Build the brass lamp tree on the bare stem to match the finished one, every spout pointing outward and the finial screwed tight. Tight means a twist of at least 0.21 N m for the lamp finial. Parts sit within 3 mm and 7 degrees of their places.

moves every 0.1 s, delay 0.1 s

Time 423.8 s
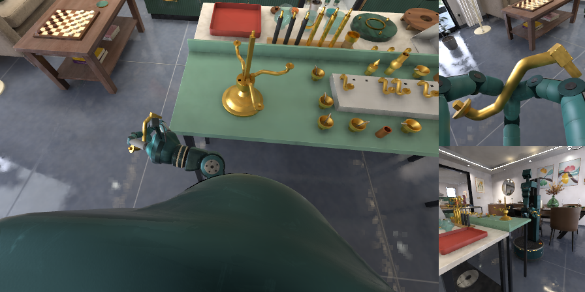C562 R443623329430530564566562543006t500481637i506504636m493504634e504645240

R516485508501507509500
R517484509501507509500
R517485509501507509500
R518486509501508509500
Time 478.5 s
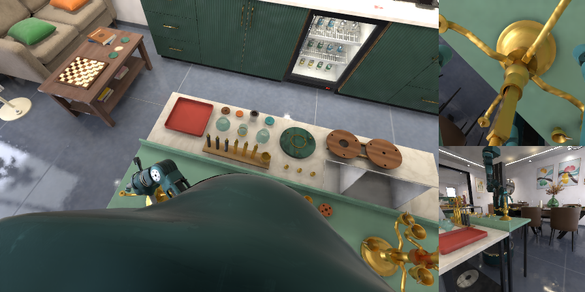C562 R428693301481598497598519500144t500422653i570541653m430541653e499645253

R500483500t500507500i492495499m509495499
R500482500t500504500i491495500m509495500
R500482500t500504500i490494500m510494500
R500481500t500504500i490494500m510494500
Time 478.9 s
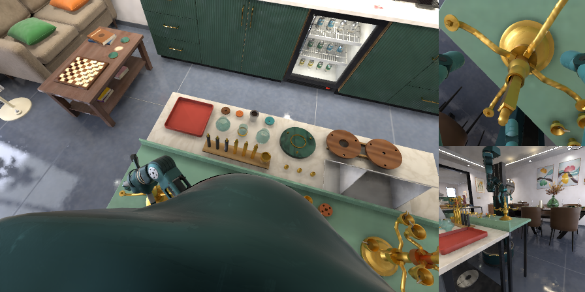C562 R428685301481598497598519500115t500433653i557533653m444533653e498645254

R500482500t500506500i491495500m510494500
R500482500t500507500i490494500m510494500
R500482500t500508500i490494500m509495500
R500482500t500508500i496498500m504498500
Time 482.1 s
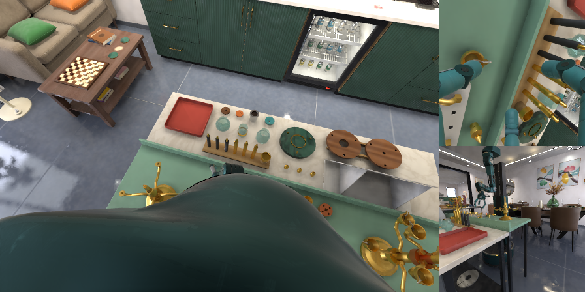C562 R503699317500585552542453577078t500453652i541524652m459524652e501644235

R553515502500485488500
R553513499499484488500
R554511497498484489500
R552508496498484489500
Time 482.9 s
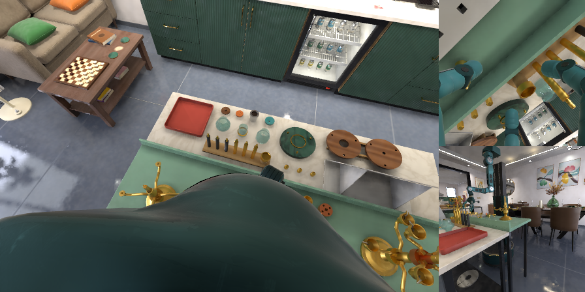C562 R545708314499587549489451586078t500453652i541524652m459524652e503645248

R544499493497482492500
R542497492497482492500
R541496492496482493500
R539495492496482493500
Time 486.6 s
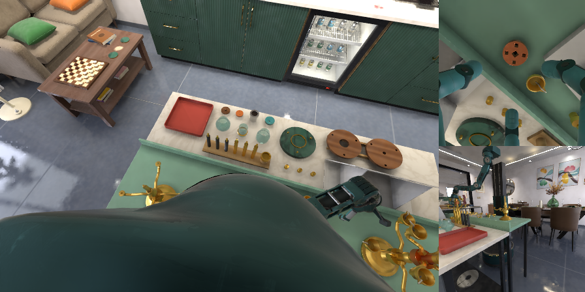C562 R625695288507600500400507503078t500453652i541524652m459524652e543634264

R500527500e500523500
R500528500e500523500
R500525500e500523500
R500522500e499523500
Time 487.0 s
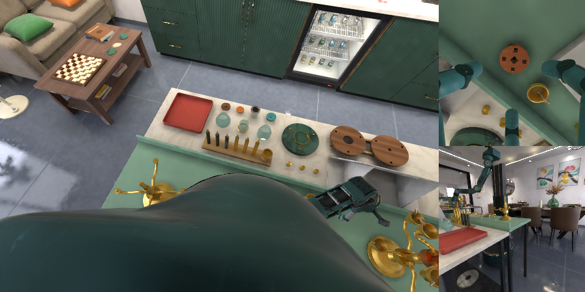C562 R625697288507600500400507503078t500453652i541524652m459524652e543632264

R500523500e499523500
R500523500e499523500
R500522500e500523500
R500522500e499523500
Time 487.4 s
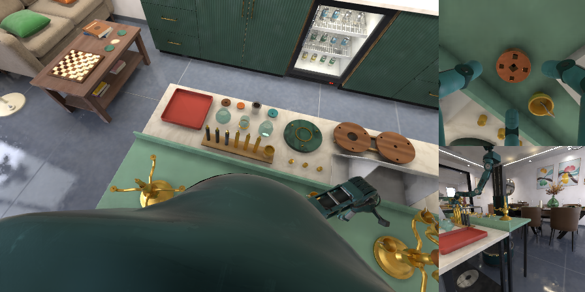C562 R625696288507600500400507503078t500453652i541524652m459524652e543633264

R500520500e499523500
R500514500e499521500
R500506501
hold
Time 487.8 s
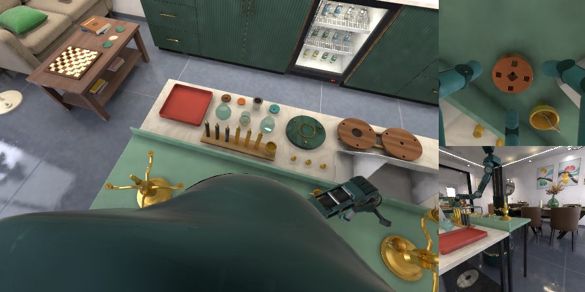C562 R625695288507600500400507503078t500453652i541524652m459524652e542633264

hold
hold
hold
R499504499
R499508499
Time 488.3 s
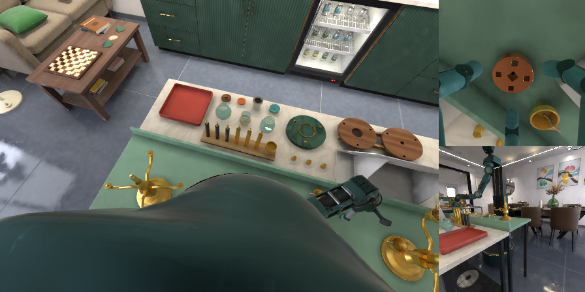C562 R625695288507600500400507503078t500453652i541524652m459524652e543634264

R499511500
R500510501
R500511501
R500511500
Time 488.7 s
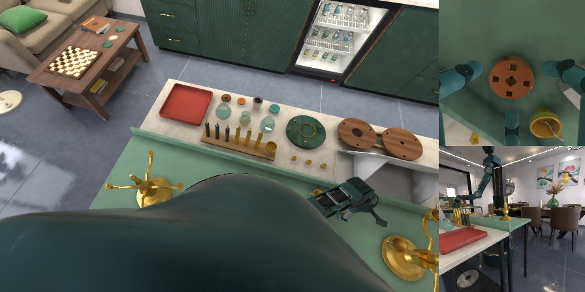C562 R625699288507600500400507503078t500453652i541524652m459524652e543633264

R500511500
R500511500
R500509500
R500507500
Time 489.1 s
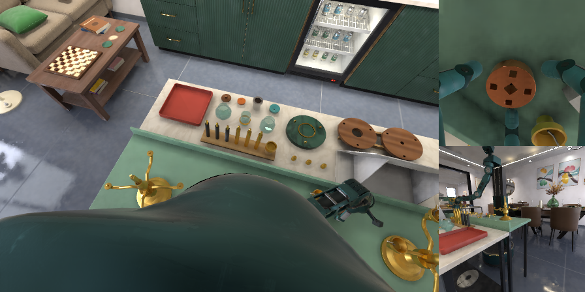C562 R625704288507600500400507503078t500453652i541524652m459524652e544633265

R500504500
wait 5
R499502500
hold
hold
Rt500505500i496498500m504498500
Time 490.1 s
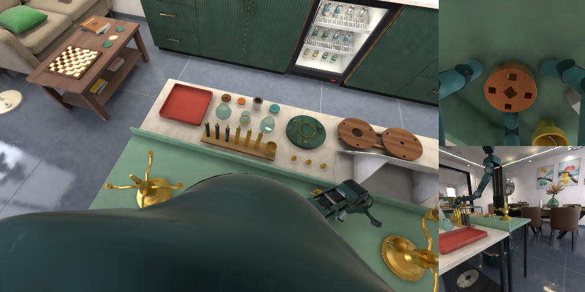C562 R625705288507600500400507503077t500453652i541523652m459524652e544633265

hold
Rt500505500
R500501500t500505500i496498500m504498500
Rt500505500i496498500m504498500
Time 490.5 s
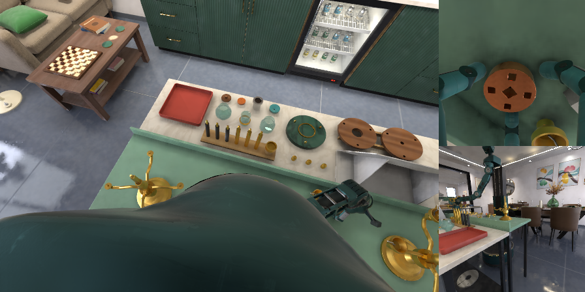C562 R625705288507600500400507503070t500458652i538522652m462522652e544633265

Rt500505500i496498500m504498500
Rt500505500i496498500m504498500
Rt500501500i496498500m504498500
Rt500499500i496498501m504498501
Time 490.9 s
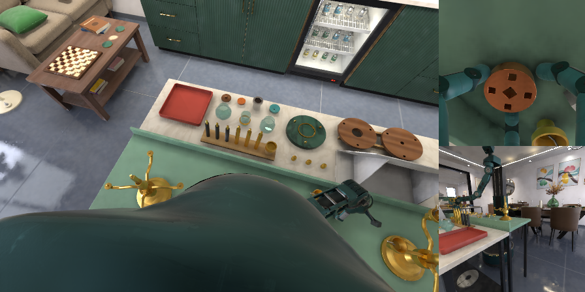C562 R625705288507600500400507503061t500463653i535520652m466520652e544633265

Ri496498500m504498500
Ri496498500m499500500
Ri495497500
hold
Rt500501500i499500500m501500500
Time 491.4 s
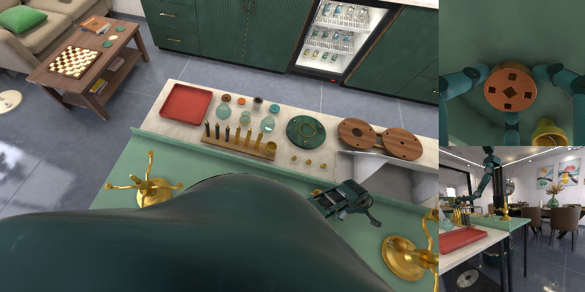C562 R625705288507600500400507503058t500461653i530517652m466519652e544633265

Rt500507498i493496497m509495498
R500500500t500514496i485491494m517490495
R500494500t500518494i479488491m522488492e499494500
R501486500e500485500
R502476500e500479500
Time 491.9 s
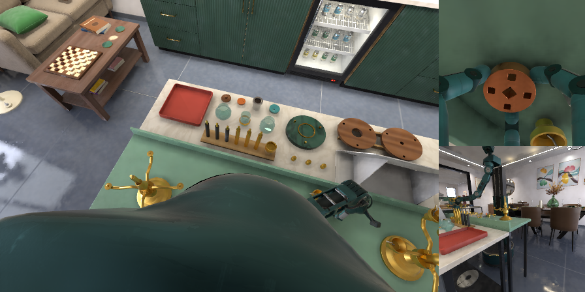C562 R624706288506600500400506503053t500464652i528516652m468518652e543634264

R500469500i481489492e498479499
R499469500e498479499
R500474501e499478500
R500478500e500478500
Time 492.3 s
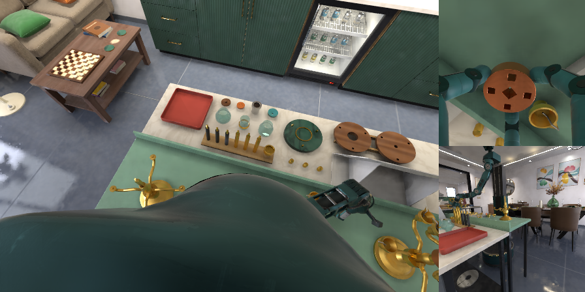C562 R625703288507600500400507503053t500464652i528516652m468518652e543634264

R501477500e500478500
R500477500e500478500
R500477500e500478500
R499477500e500478500
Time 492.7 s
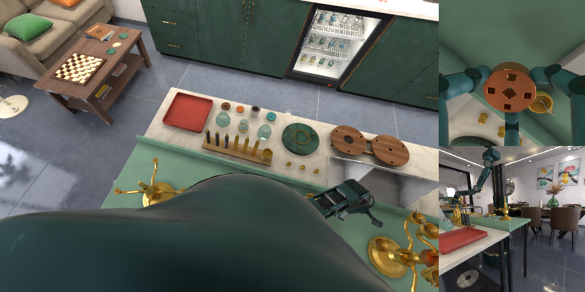C562 R625704288507600500400507503053t500464652i528516652m468518652e543634264

R500477500e500478500
R500481500e500478500
R500487500e501481500
hold
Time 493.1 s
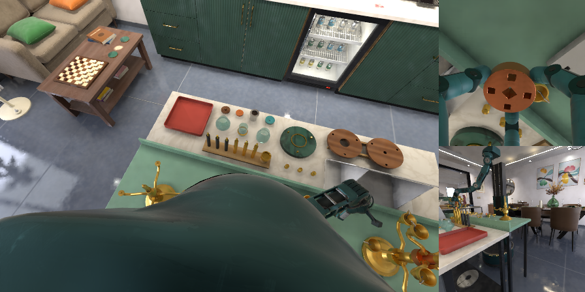C562 R625705288507600500400507503053t500464652i528516652m468518652e544634265

hold
hold
hold
hold
R500492500
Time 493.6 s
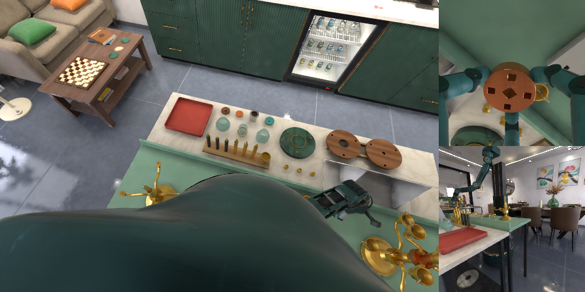C562 R625705288507600500400507503053t500464652i528516652m468518652e544633265

R500485500
R499480500500500499500
R498478500499500498500
R495474502497500497500
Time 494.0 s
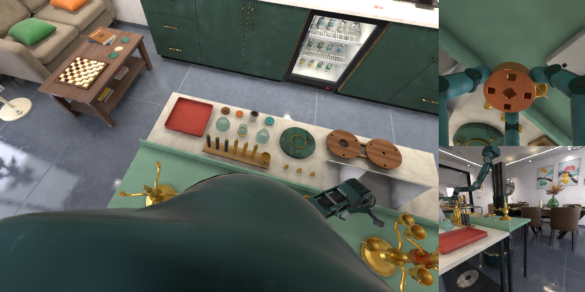C562 R625701288507600500400507503053t500464652i528516652m468518652e542633264

R490471505496499497500
R480469509496499497500
R473469513497498498500
R467472515497497499500
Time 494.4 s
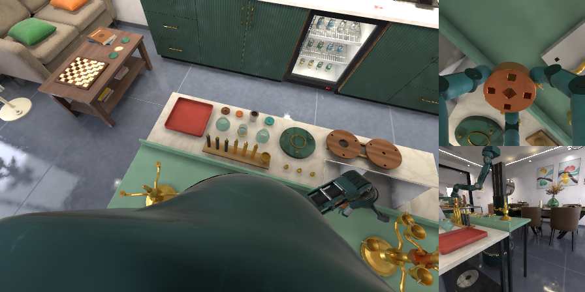C562 R621690290512599495401512501053t500464652i528516652m468518652e537636264

R464476515497496500500
R461481514497496501500
R460485514498495502500
R459488515498494502500
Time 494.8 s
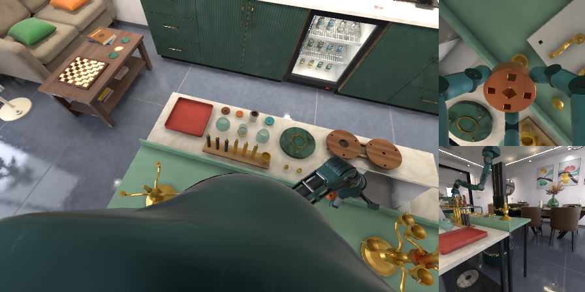C562 R607680295513599492401513496053t500464652i528516652m468518652e527640264

R459488515499494502500
R459488514499493503500
R458488514499492503500
R458489514499492503500
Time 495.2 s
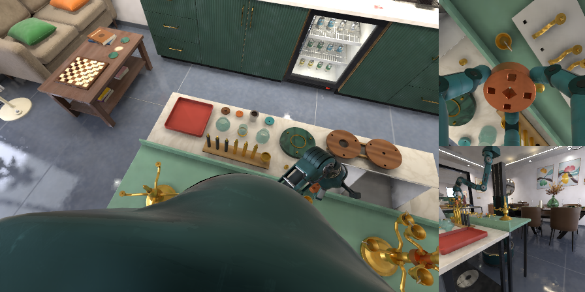C562 R590675301512599491401511487053t500464652i528516652m468518652e519642263

R458490514499492503500
R457491513499491503500
R457491511499490503500t500516495m521489492
R457493510499489503500m521489492
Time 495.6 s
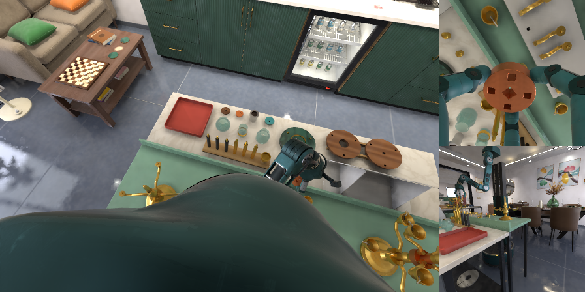C562 R573671307510599491403507475053t500464652i528516652m468518652e513643261

R457493511499489503500m521489492
R457493511499488504500m521489492
R457492510500488504500m521489492
R457494508500487504500m521489492
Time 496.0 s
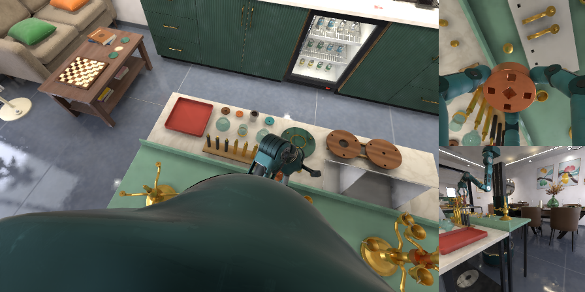C562 R555669311508599491408503460053t500464652i528516652m468518652e508644258

R456495508500487503500m521489492
R455494507500486503500m521489492
R455494506500485503500m521489492
R456493505500485504500i482489493m521489492
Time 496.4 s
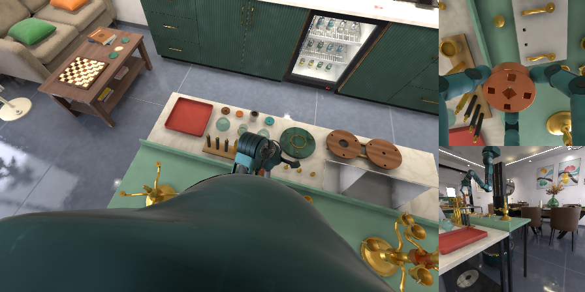C562 R537666314506600492417500444053t500464652i528516652m468518652e505645255

R456492505500485504500i482489493m521489492
R458492504500485503500i482489493m521489492
R459494503500484503500i482489492m521489492
R459494503500484503500i482489492m521490492
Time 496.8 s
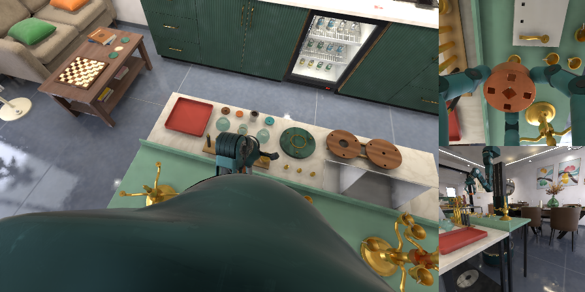C562 R519664316503600493431497427053t500464652i528516652m468518652e503645254

R458493502501485503500i482489492m522490492
R459493501501485503500i482489492m522490492
R460493499501485503500i482488492m522490492
R459493499501485503500i482488492m522490492
